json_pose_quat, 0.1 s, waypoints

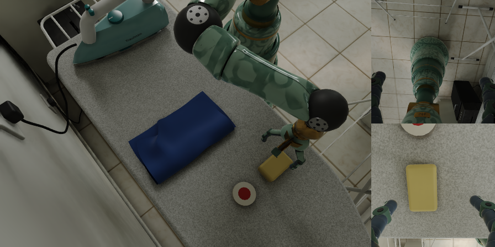R 392 -399 958, 3 -18 -98, -100 -3 -2, 68, tips 0 -39 96, 0 39 97. L 357 -25 1144, 0 0 -100, 0 -100 0, 83, tips 0 50 96, 0 -49 97. Camera 383 -651 1533, -27 23 -94, 63 77 1
{"right": {"position": [0.392, -0.399, 0.958], "rotation": [0.055, 0.714, -0.694, 0.074], "gripper": 0.068, "thumb": [0.000, -0.039, 0.096], "index": [0.000, 0.039, 0.097]}, "left": {"position": [0.357, -0.025, 1.144], "rotation": [0.001, -1.000, 0.000, 0.001], "gripper": 0.083, "thumb": [0.000, 0.050, 0.096], "index": [0.000, -0.049, 0.097]}}

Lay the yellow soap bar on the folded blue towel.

{"right": {"position": [0.409, -0.388, 0.947], "rotation": [0.061, 0.712, -0.697, 0.065], "gripper": 0.067}, "left": {"position": [0.357, -0.026, 1.144]}}
